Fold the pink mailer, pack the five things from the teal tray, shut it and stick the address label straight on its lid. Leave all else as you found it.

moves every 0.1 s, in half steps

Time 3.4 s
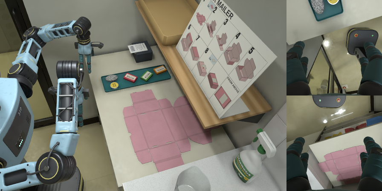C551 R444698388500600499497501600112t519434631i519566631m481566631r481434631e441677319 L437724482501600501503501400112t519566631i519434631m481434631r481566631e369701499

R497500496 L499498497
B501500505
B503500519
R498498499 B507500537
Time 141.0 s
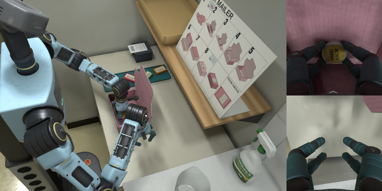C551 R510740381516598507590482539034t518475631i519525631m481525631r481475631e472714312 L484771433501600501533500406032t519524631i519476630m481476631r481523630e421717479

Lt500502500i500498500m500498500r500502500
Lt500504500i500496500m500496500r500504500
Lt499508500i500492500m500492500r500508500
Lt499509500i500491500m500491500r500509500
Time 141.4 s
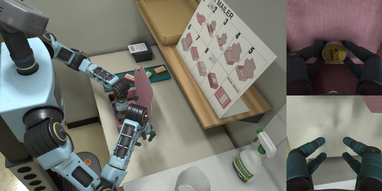C551 R510740381516598507590482539034t518475631i519525631m481525631r481475631e472714312 L484771433501600501533500406043t519529631i519471631m481471631r481529631e421717479

Lt499505500i500495500m500494500r500506500
hold
hold
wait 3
L497472501
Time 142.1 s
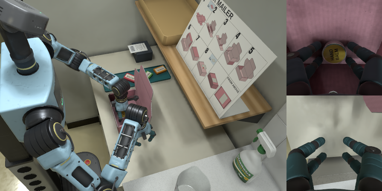C551 R510740381516598507590482539034t518475631i519525631m481525631r481475631e472714312 L484770433501600501533500406050t518533631i519467631m481467631r481533631e421717479

L495442502500502500500
L490406513500508500500
L483386532502520501500t500506500i500494500m500494500r500506500
L475398568502546501500t500515500i500485500m500485500r500515500e493456565
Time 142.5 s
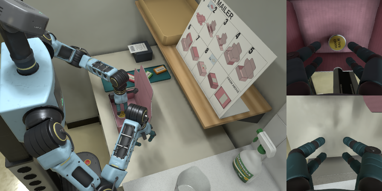C551 R510740381516598507590482539034t518475631i519525631m481525631r481475631e472714312 L483755436502600501526500404054t518536631i519465631m481465631r481535631e422715482

L467424604502574501500e473430600
L460460632501592503500e447412617
L456484645501600503500i500495500r500505500e426408611
L453504651499600502500
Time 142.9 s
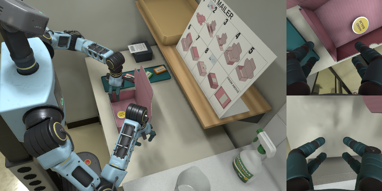C551 R510740381516598507590482539034t518475631i519525631m481525631r481475631e472713312 L476748457502600500475501403079t518548631i519453631m481453631r481547631e414702499

L455514651499602502500
L454520649499600502500
L455522647502602501500
L455522647502602501500
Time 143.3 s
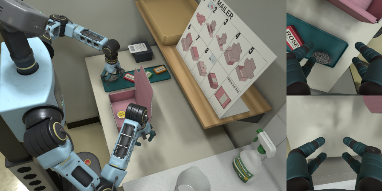C551 R510740381516598507590482539034t518475631i519525631m481525631r481475631e472713312 L468752482501600499425500434080t518548631i519452631m481452631r481548631e398688510

L459520640503596499500
L470512601501568498500
hold
L492500516502514501500
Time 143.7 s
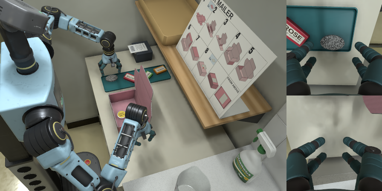C551 R510740382516598507590482539034t518475631i519525631m481525631r481475631e472713312 L463754498502600499406501466080t518548631i519452631m481452631r481548631e390679513

hold
hold
hold
L503540499t500497500i500504500m500504500r500495500
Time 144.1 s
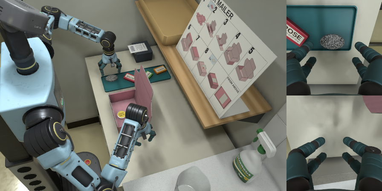C551 R510740381516598507590482539034t518475631i519525631m481525631r481475631e472713312 L463755498501600499406501467080t518548631i519452631m481452631r481548631e390679513

L506578501t500493500i500510500m500510500r500490500
L506588501t500497500i500504500m500504500r500496500
L504570500t500501500i500499500m500499500r500501500
L500546500
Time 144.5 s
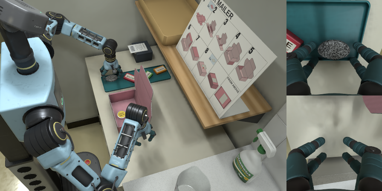C551 R510740382516598507590482539034t518475631i519525631m481525631r481475631e472713312 L464768498500600499406500467072t518545631i519456631m481456631r481543631e393685511

L499530497
L497518496r500502500
hold
hold
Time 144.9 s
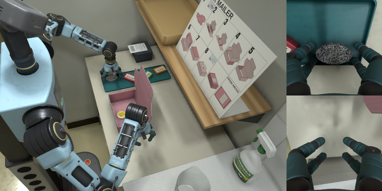C551 R510740381516598507590482539034t518475631i519525631m481525631r481475631e472713312 L464771498501600499406500467076t518546631i519454631m481454631r481546631e393687511

Lt500494500i500506500m500506500r500494500
Lt500488500i500512500m500512500r500488500
Lt500488500i500512500m500512500r500488500
Lt500488500i500512500m500512500r500488500
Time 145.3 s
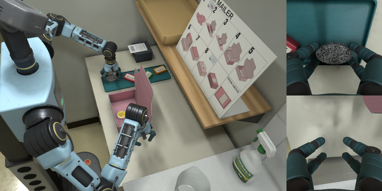C551 R510740381516598507590482539034t518475631i519525631m481525631r481475631e472713312 L464771498501600499406501467055t518535631i519464631m481464631r481536631e393687511

Lt500499500i500502500m500502500r500498500
Lt500497499i500507499m500507499r500493499
Lt500492498i500517497m500516497r500484497
Lt500485497i500524495m500523495r500476495
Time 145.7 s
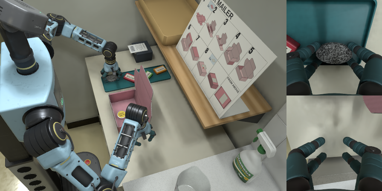C551 R510740381516598507590482539034t518475631i519525631m481525631r481475631e472713312 L464771498501600499406501467049t519532630i519466631m481468631r481534631e393687511

Li500523495r500476495
Lt500489498m500518496r500476494
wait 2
L499484497
L500466496500498500500
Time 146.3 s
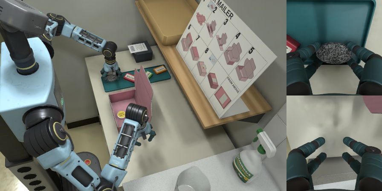C551 R510740381516598507590482539034t518475631i519525631m481525631r481475631e472714312 L464770498501600499406501467047t519530630i519467631m481469631r481534631e393687511

L505432485500494500500
L509404467500486500500
L512394442500464500500
L515402416500442500500
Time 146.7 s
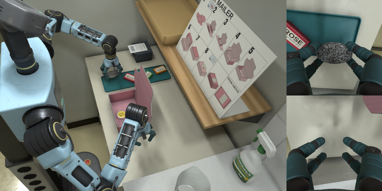C551 R510740381516598507590482539034t518475631i519525631m481525631r481475631e472713312 L466755492501600500411501455047t519530630i519467631m481469631r481534631e393683512

L518426396499424502500
L523448380499418502500
L527466371500416500500
L531474369500416500500
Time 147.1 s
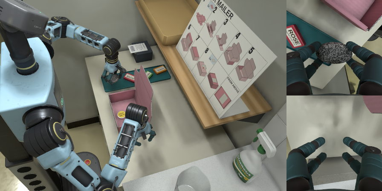C551 R510740381516598507590482539034t518475631i519525631m481525631r481475631e472713312 L471746473501600500441501419047t519530630i519467631m481469631r481534631e401690509

L533480370500416500500t499490498i501522495m501518496r501478495
L535482370500414500500
L536488371498416499500e591552433
L538496372499416497500e592538431
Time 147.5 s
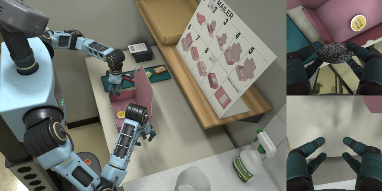C551 R510740381516598507590482539034t518475631i519525631m481525631r481475631e472713312 L477744451501600500487501401047t519530630i519467631m481469631r481534631e415702499

L537516378501418498500e580538425
L532542389500422500500e560544420
L524578421498440499500e527544433
L516604452499462497500e498544448
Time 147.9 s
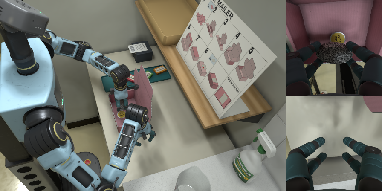C551 R510740381516598507590482539034t518475631i519525631m481525631r481475631e472713312 L483752434500600501528501404047t519530630i519467631m481470631r481534631e427708487

L509596480499482497500e485534466
L503574495
L500548500
L497534501
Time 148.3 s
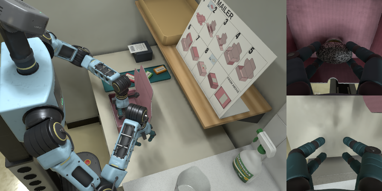C551 R510740381516598507590482539034t518475631i519525631m481525631r481475631e472713312 L485765433500600501533501406047t519530630i519467631m481470631r481534631e425713482

L497518501i501522495m501517496r501478495
Li501522495m501517496r501478495
Li501522495m501517496r501478495
Li501522495m501517496r501478495
Li502522495m502517496r502478495
Li502522495m502517496r502478495
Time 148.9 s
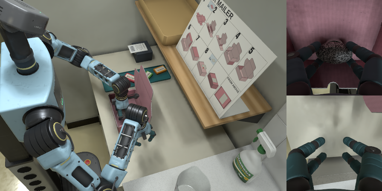C551 R510740381516598507590482539034t518475631i519525631m481525631r481475631e472713312 L484766433501600501533500406047t519530630i519467631m481470631r481534631e424714482

Lt499495499i501511498m501509498r501489498
Lt500501500i500501500m500501500r500501500
Lt500502500i500498500m500498500r500502500
Lt500504500i500496500m500496500r500504500
Lt500510500i500490500m500488500r500509500
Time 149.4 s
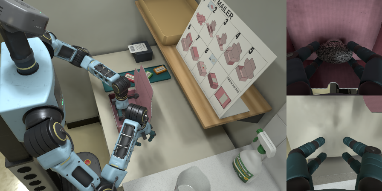C551 R510740381516598507590482539034t518475631i519525631m481525631r481475631e472713312 L484766433501600501533500406054t520534630i519463631m481467631r481537631e424714482

Lt499512501i500490500m500487500r500510500
Li500493500m500490500r500507500
Lt499503500i500499500m500496500r500501500
hold
Lt500499500m500501500r500498500
hold
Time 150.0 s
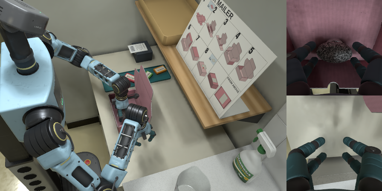C551 R510740381516598507590482539034t518475631i519525631m481525631r481475631e472713312 L484766433501600501533500406070t519543631i519457631m481457631r481543631e424714482

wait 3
L497476501
L494450504
L490416513502494496500
L482398529506488492500t500506500i500494500m500494500r500505500
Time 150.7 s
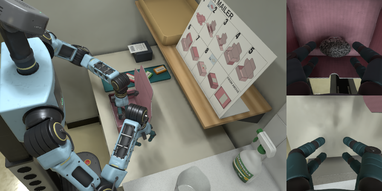C551 R510740381516598507590482539034t518475631i519525631m481525631r481475631e472713312 L484759434501600501534500406070t519543631i519457631m481457631r481543631e424712483

L473408562510480483500t500512500i500488500m500488500r500511500
L462434595516472476500t500511500i500489500m500489500r500511500e442470572
L455464618517468473500e414462583
L454484631518466471500e397454582
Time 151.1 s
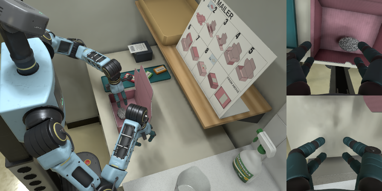C551 R510740381516598507590482539034t518475631i519525631m481525631r481475631e472714312 L479747447513599509547502412091t519554631i519447631m481447631r481553631e416708494

L453496633518464471500e387442575
L455504633518464471500e381440561
L461508634522466473500e386450541
L472512635524466474500e398466520
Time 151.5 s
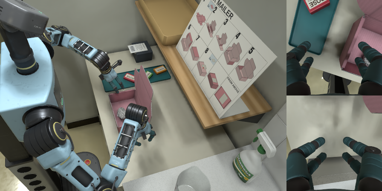C551 R510740381516598507590482539034t518475631i519525631m481525631r481475631e472713312 L472747471527594523564500424093t519555631i519446631m481446631r481554631e395699505

L492512635527466475500e421492498
L516514631529464476500e451524477
L550514614530464479500e493570448
L583514592530464479500e537604422
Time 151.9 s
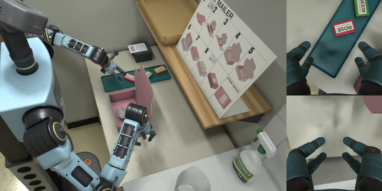C551 R510740381516598507590482539034t518475631i519525631m481525631r481475631e472713312 L474748494533585542579500438093t519555631i519446631m481446631r481554631e385700503

L608514566530464479500e576618399
L616514546530466479500e596604390
L585510522522476486500e578568415
L547504504
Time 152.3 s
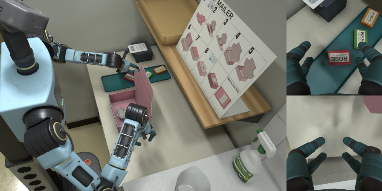C551 R510740381516598507590483539034t518475631i519525631m481525631r481475631e472714312 L492750505531573560589500455093t519555631i519446631m481446631r481554631e398717487

hold
hold
L499500497501500498500
hold
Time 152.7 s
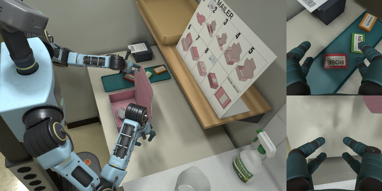C551 R510740381516598507590482539034t518475631i519525631m481525631r481475631e472713312 L493750505531571563590500456093t519555631i519446631m481446631r481554631e400719485

L503522499e500512482
L506562501501498498500e501528452
L508584502e501536432
L505578498500498500500e503534433
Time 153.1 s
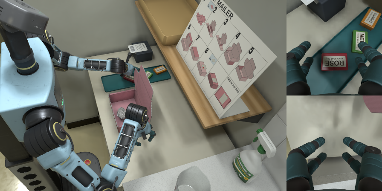C551 R510740381516598507590482539034t518475631i519525631m481525631r481475631e472713312 L495758506531571563590499457093t519555631i519446631m481446631r481554631e400722479

L501556498e501524445
L499536497e501516461
L499522497e500510476
L498510499e501506487
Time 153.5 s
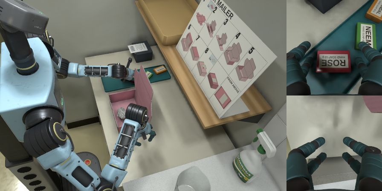C551 R510740381516598507590482539034t518475631i519525631m481525631r481475631e472713312 L495766506530572563591499458093t519555631i519446631m481446631r481554631e401726471

hold
hold
Lt500495500i500505500m500506500r500495500
hold
Lt500495500r500495500
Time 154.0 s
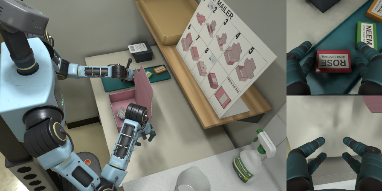C551 R510740381516598507590482539034t518475631i519525631m481525631r481475631e472714312 L495767506530571563590499457087t519551631i519449631m481449631r481552631e400726470

Lt500495500i500505500m500506500r500495500
Lt500495500i500505500m500506500r500495500
Lt500495500i500505500m500506500r500495500
Lt500495500i500505500m500506500r500495500
Lt500495500i500505500m500506500r500495500
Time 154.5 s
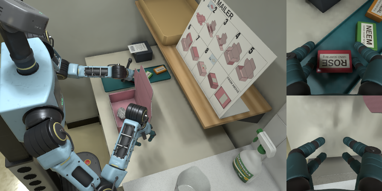C551 R510740381516598507590482539034t518475631i519525631m481525631r481475631e472714312 L495767506530571563590499457073t519544631i519455631m481456631r481546631e400726470

Lt500495500i500505500m500501500r500499500
Lt500495500i500505500
Lt500495500i500505500
Lt500495500i500505500
Lt500495500i500505500
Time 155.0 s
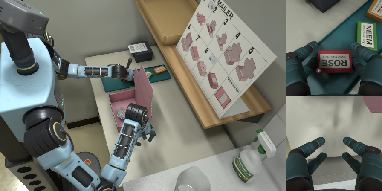C551 R510740381516598507590482539034t518475631i519525631m481525631r481475631e472714312 L495767506530571563590499457059t519537631i519461631m481456631r481546631e400726470

Lt500495500i500505500
Lt500495500i500505500
Lt500495500i500505500
Lt500495500i500505500
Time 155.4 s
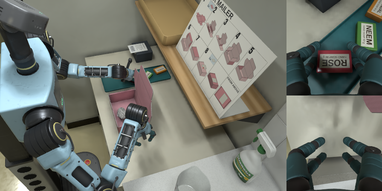C551 R510740381516598507590482539034t518475631i519525631m481525631r481475631e472714312 L495767506530571563590499457048t519531631i519467631m481456631r481546631e400726470

Lt500495500i500505500
Lt500495500i500505500
Lt500495500i500505500
Lt500495500i500505500
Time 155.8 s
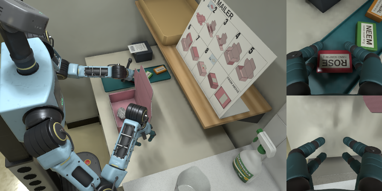C551 R510740381516598507590482539034t518475631i519525631m481525631r481475631e472714312 L495767506530571563590499457037t519525631i519472631m481456631r481546631e400726470

Lt500495500i500505500
Lt500495500i500505500
Lt500495500i500505500
Lt500495500i500505500
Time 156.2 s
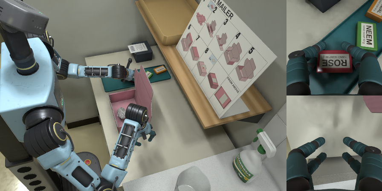C551 R510740381516598507590482539034t518475631i519525631m481525631r481475631e472714312 L495767506530571563590499457026t519519631i519477631m481456631r481546631e400726470

Lt500495500i500505500
Lt500495500i500505500
Lt500495500i500505500
Lt500495500i500505500
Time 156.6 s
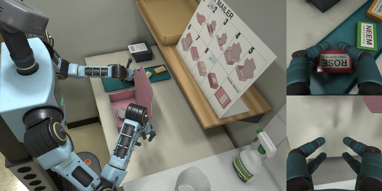C551 R510740381516598507590482539034t518475631i519525631m481525631r481475631e472714312 L495767506530571563590499457014t519513631i519483631m481456631r481546631e400726470

Lt500495500i500505500
Lt500495500i500505500
Lt500495500i500505500
Lt500495500i500505500
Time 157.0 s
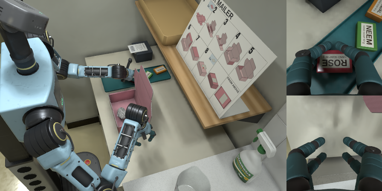C551 R510740381516598507590482539034t518475631i519525631m481525631r481475631e472714312 L495767506530571563590499457003t519507631i519488631m481456631r481546631e400726470

Li500505500
Li500505500
Li500502499m500502500r500498500
Lt500495497i500507496m500509500r500491500
Lt500490494i500515492m500518499r500482499
Lt500485492i500522488m500526497r500473498
Li500521488m500526496r500474497
hold
hold
Lt500487493
Lm500526497
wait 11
